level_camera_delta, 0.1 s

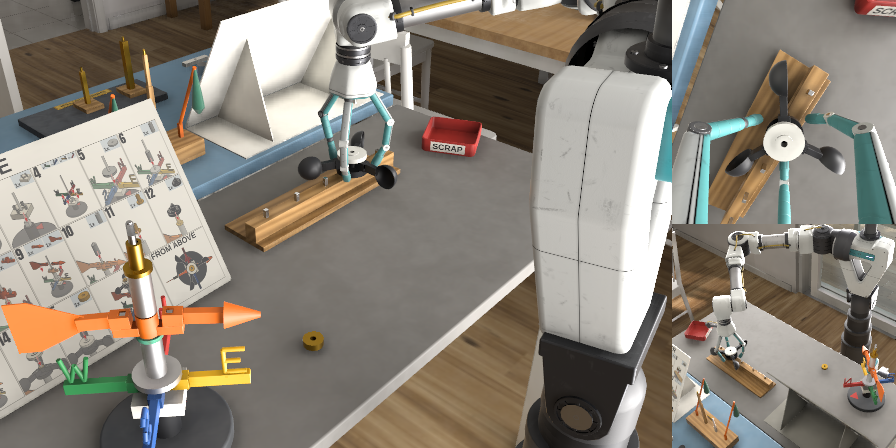R 29 671 1209, 0 100 0, 73 0 -69, 73, tips 0 -43 199, 37 22 199, -37 22 200. Base. Camera 1462, 0 55 83, 100 0 0

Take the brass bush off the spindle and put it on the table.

R499461499500500500498t500500500i500499500m501499500 B500500500
